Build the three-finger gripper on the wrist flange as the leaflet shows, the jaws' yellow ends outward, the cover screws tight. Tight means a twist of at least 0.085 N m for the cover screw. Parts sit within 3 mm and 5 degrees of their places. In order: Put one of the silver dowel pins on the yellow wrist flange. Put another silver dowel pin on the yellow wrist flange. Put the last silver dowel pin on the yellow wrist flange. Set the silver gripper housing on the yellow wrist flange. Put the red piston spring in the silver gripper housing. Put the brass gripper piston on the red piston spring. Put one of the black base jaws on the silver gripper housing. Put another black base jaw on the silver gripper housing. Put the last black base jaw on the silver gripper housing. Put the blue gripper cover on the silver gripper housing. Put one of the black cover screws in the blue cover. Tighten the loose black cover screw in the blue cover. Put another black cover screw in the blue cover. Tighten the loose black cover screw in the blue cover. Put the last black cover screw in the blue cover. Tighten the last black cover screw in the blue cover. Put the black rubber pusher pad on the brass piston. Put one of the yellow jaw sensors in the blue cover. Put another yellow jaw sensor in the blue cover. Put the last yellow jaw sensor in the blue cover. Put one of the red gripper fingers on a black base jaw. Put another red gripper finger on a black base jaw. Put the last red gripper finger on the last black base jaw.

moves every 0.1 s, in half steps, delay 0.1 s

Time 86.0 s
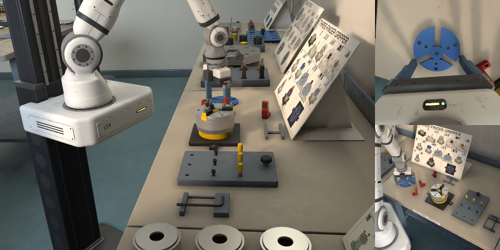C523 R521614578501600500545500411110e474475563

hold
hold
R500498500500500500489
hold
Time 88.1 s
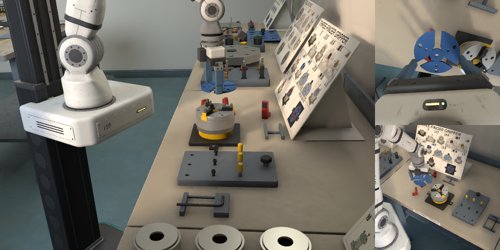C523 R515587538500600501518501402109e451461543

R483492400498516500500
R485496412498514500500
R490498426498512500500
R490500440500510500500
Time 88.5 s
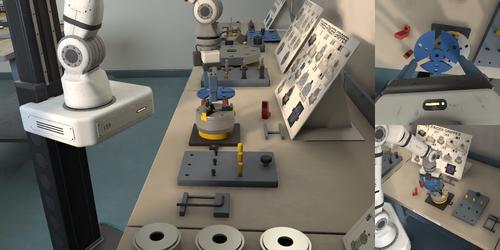C523 R512586518500600500507500400109e449460536

R492502452500506500500
R495510472498504500500
R500520488
R500522498
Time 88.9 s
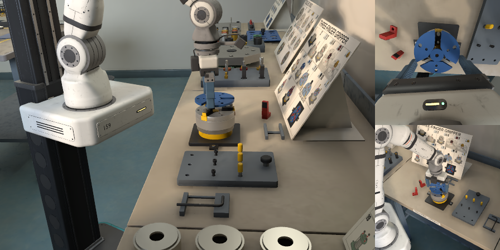C523 R510587510500600500503500400109e449461532

R500518500
hold
R500502502
R500500500
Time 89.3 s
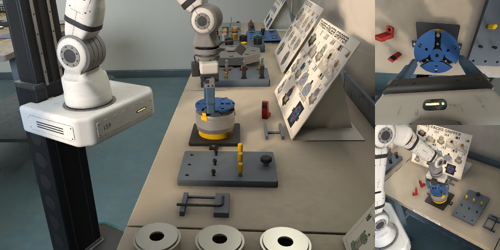C523 R510591510500600499503499400109e452462531

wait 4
R498500500
hold
R498502500
R500502500
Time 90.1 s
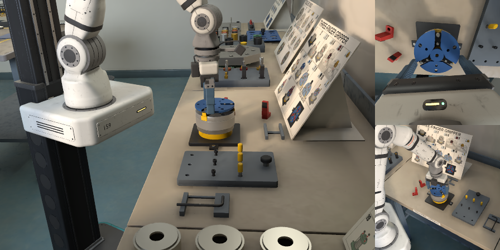C523 R510591510500600499503499400109e452462531

R500502500
R500502500
R500502500
R500502500
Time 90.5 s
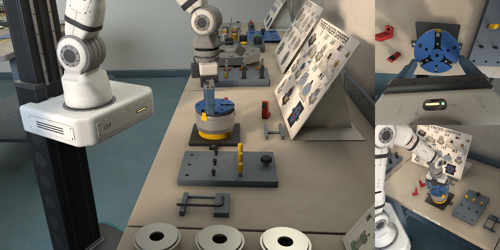C523 R510592510500600499503499400109e453462531

hold
R500504500500500500500
hold
hold
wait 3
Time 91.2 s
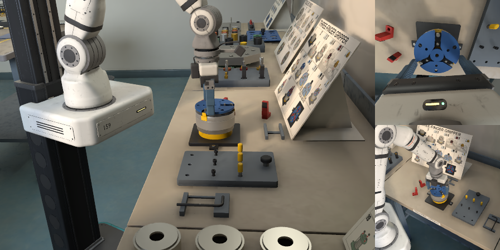C523 R510592510501600500503500400109e453462531

R500500500
R500496500
R500494500
R500494500
R500496500
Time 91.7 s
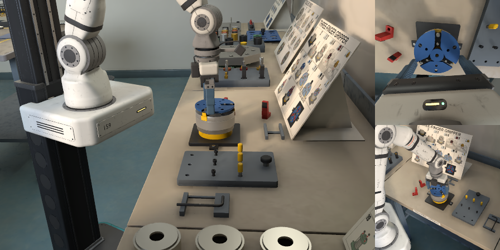C523 R510591510500600500503500400109e452462531

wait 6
R500500500
R500502500500500498500
R500502500
R500502500
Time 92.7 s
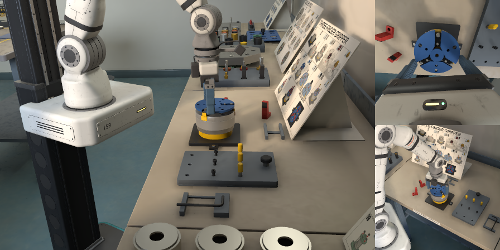C523 R510591510501600500503500400109e452462531

R500502500
R500502500
R500502500
hold
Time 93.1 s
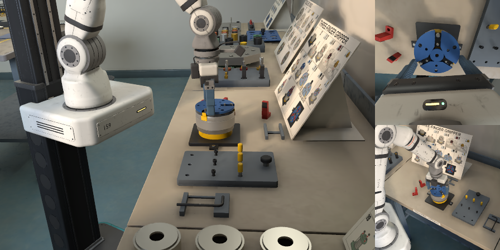C523 R510592510501600500503500400109e452462531

R500502500
hold
hold
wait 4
R500504500
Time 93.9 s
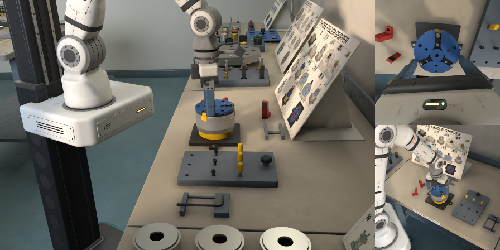C523 R510592510501600500503500400109e453462531

R500508500
R500508500
R500504500
hold
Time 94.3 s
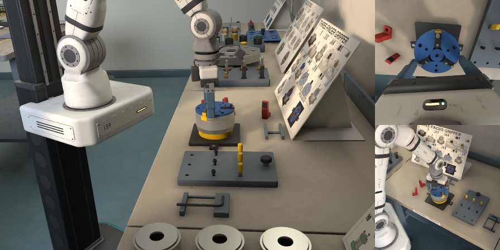C523 R510594510501600500503500400109e454463530

hold
R500502500500500500510
hold
hold
hold
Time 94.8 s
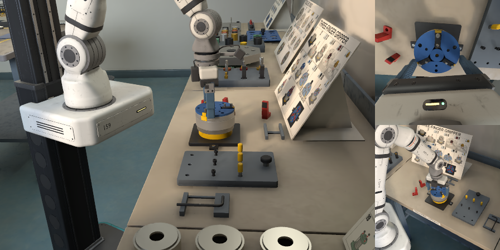C523 R510594510501600500503500400110e454463530

hold
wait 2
R490498500
R484492501
R486472500
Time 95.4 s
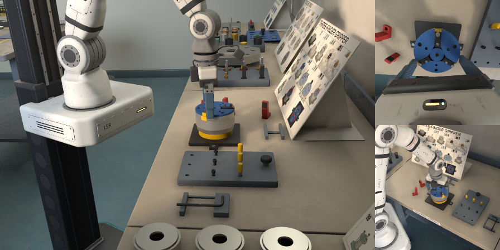C523 R509594510501600500503500400110e454463530

R494454498
R500450486500494500500
R503458472500486500460
R505474460500484500460
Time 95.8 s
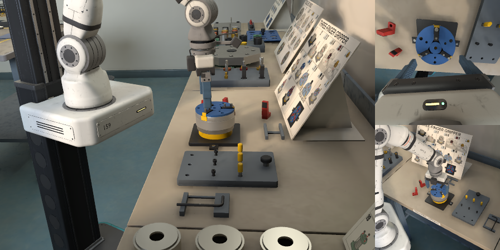C523 R508585508501600500506500400110e447460532

R506490452500484502460
R508502434500480502460
R509510418500474500460
R509520406500470500460
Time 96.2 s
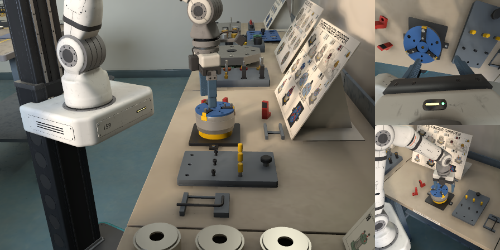C523 R510583496501600500520500402082e448461529

R509532404498468500460
R509550414498468500460
R508566430498468500463
R505570454498472500500
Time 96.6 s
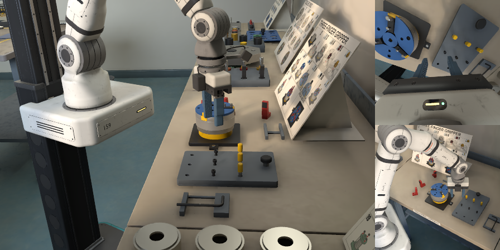C523 R511590479501600500539500408050e455466517

R503562476498478500500
R502544492500486500500
R500528498500492500500
R500514500
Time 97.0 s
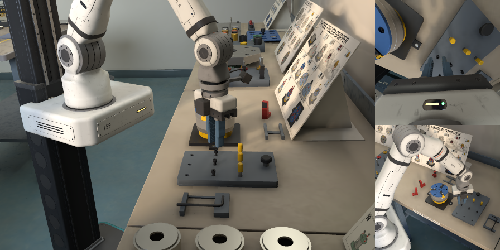C523 R512603472500600501554500416022e463473509

hold
hold
hold
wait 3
R498508500
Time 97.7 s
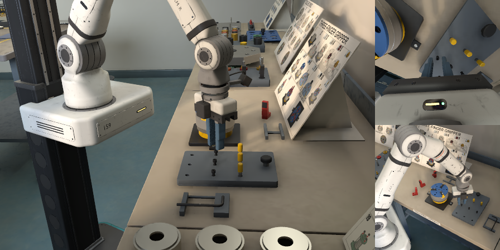C523 R512604472500600500555500416022e464474508

R498518500
R500518500
R500512500
hold
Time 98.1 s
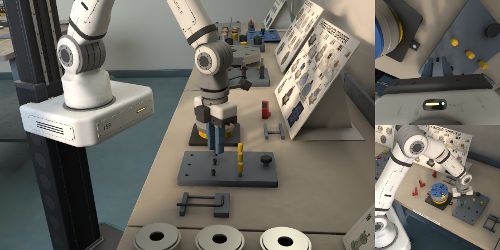C523 R512607472500600500555500416022e465475507

hold
R500500500498500500478
hold
hold
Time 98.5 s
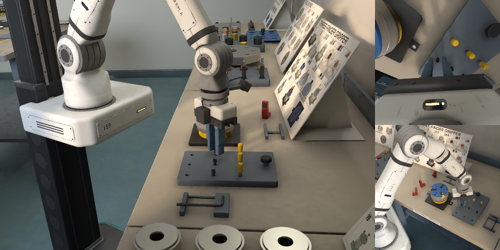C523 R512608472500600500555500416022e466475507

hold
hold
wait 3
R500480500
R500458500500498500500
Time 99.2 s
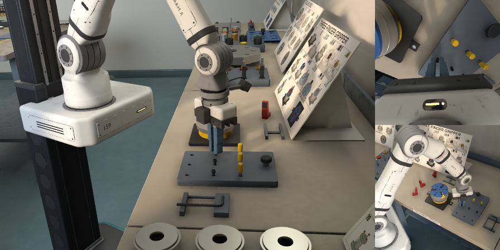C523 R512608472500600499555499416009e466475507

R500438504500482500500
R500428512502464500500
R505424530502450500500
R508426548500444500500
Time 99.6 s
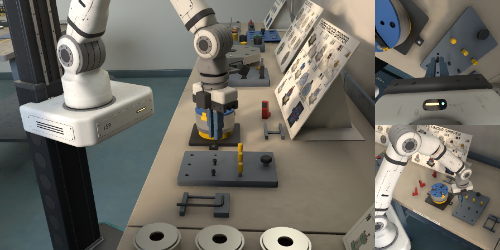C523 R512598473500600499562499421009e460470512

R510440568500444500500
R513456580500446500500
R514474578500450500500
R512486570502456500500
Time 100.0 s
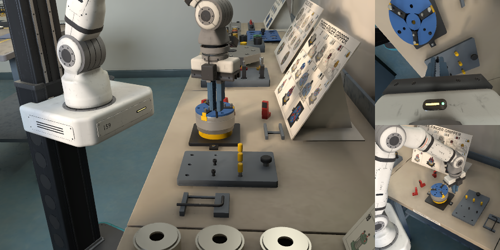C523 R514583486501600499589499455009e453464523

R510494556502466500500
R507500544500474500500
R505508536500476500500
R505516532500476500500
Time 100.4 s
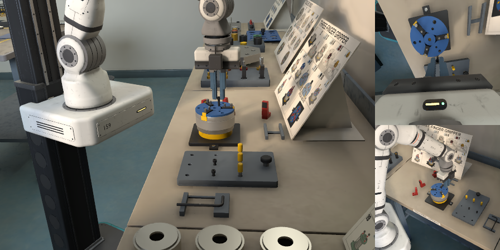C523 R516581497501600500598499478009e451462528

R503520520502482500500
R500518510502488500500
R500510502
hold
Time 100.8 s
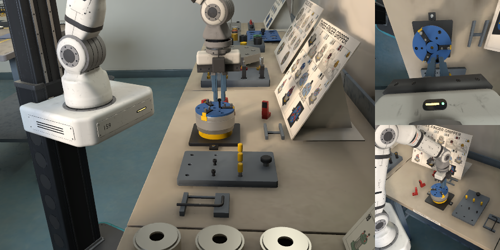C523 R517585503500600500600500494009e453463529

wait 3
R500500500
hold
hold
R500504500498500502500
R500508500
R500510500498500502500
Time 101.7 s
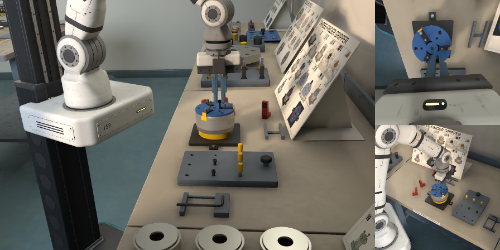C523 R517586503500600500600500495009e454463529

R498512500
R500518502
R500520502
R500518500
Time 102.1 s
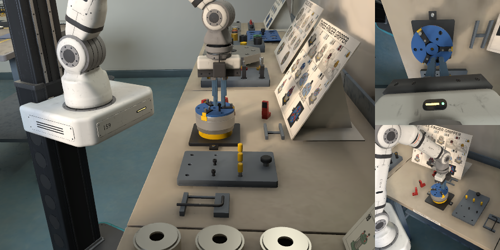C523 R517589503499600499600501495009e456464528

R500512500
hold
hold
R500504500500524500500
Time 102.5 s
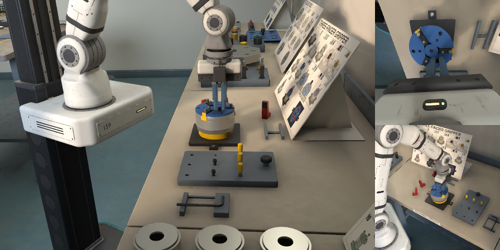C523 R517591503499600499600501495009e458465528

R500504500500552500500
R500504500500580500500
R500502500500598500500
R500502500498608500500
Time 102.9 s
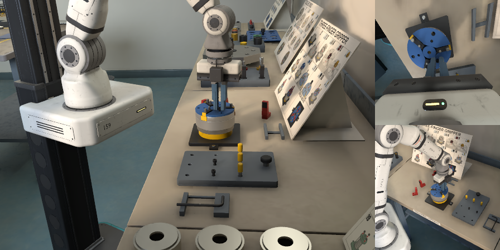C523 R517591503499600499593501463009e458465528

R500502500498610500500
R500502500498610500500
R500502500500612498500
R500502500498612498500
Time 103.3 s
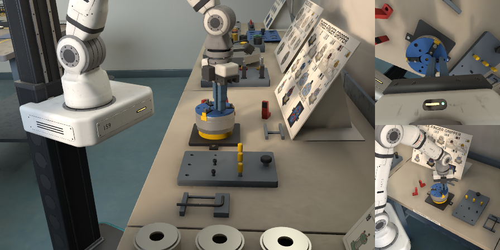C523 R517591503499600499540500408009e458465528

R498502500498610500500
R498502500500610500500
R498502500500610500500
R498502500498610500500
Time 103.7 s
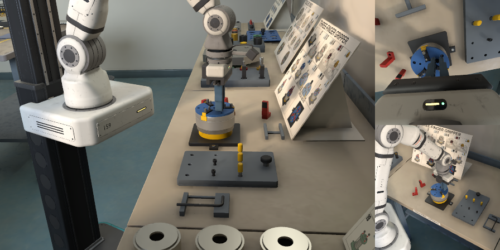C523 R517591503499600499472499404009e458465528

R498502500498610500500
R498502502498612500500
R498502502500612500500
R500502502500610498500
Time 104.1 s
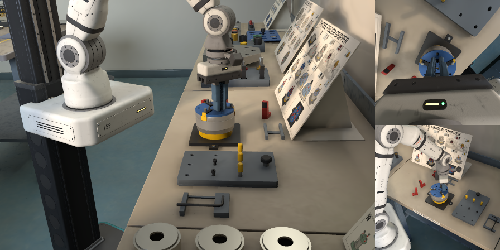C523 R517591503499600499407498462009e458465528

R500502502498610498500
R500502502498610500500
R500502502500610500500
R500502502500610498500
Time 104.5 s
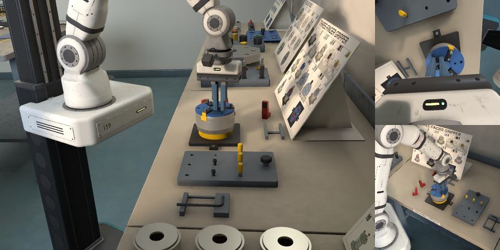C523 R517591503499600499408499539009e458465528

R500502502498610498500
R500500502498610500500
R500500502500608500500
R500500502500592498500
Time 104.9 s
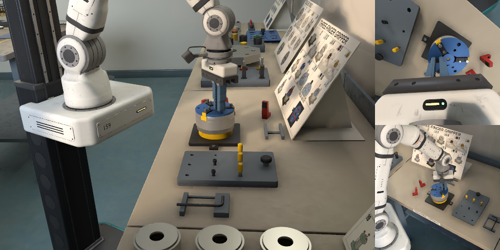C523 R517591503499600499463500593009e458465528

R500500502498568500510
R500500500498538500505
hold
R500500500
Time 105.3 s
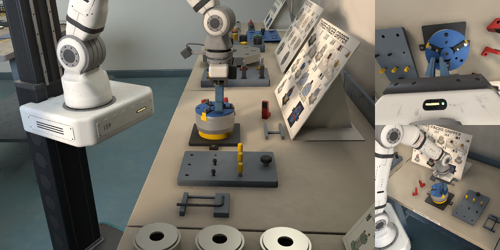C523 R517592503499600499514501599015e458465528

hold
hold
hold
hold
R500498500502484500500
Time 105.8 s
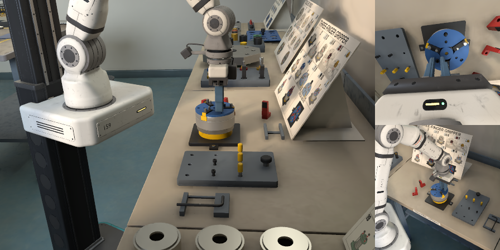C523 R517592503499600499514501599014e458465528

R500498500502464500500
R500498500500434500500
R500498500500408500500
R498498500502396502500
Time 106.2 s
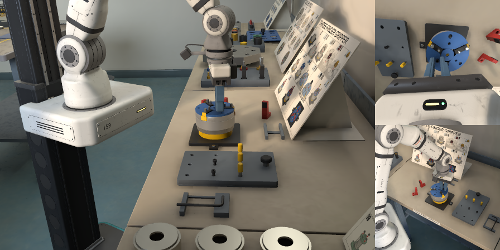C523 R517591503499600499489501599014e458465528

R498500500502392502500
R500500500502392500500
R500500500502392500500
R500500500502392500500
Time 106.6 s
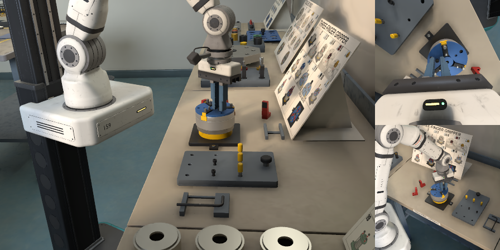C523 R517591503499600499423499563014e458465528

R500500500502392500500
R500500500502392500500
R500500500500392502500
R500500500500392502500
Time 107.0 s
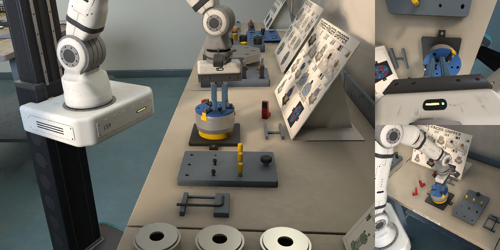C523 R517591503499600500400499490014e458465528

R500500500502392500500
R500500500502392500500
R500498500502392500500
R500498500502392502500
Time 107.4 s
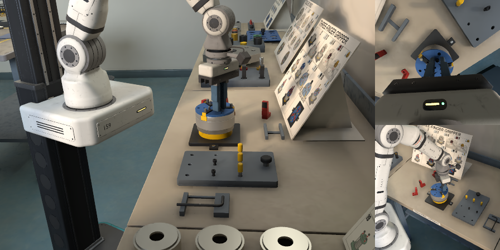C523 R517591503499600499436499423014e458465528

R500500500500392502500
R500500500500392500500
R500500500502392500500
R498500500502394500500
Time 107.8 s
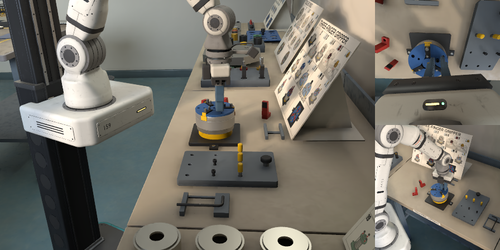C523 R517591503499600499510499400014e458465528

R500500500502392502500
R500500500502392502500
R500500500502392500500
R498500500502392500500
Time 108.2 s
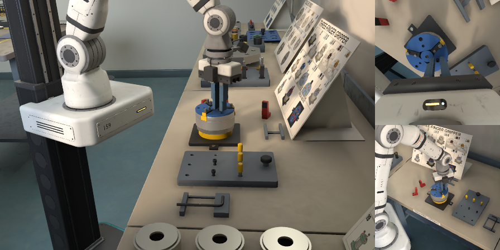C523 R517591503498600500577501436014e458465528

R500498500500392500500
R500498500500392500500
R500500500502392500500
R500500500502392500500
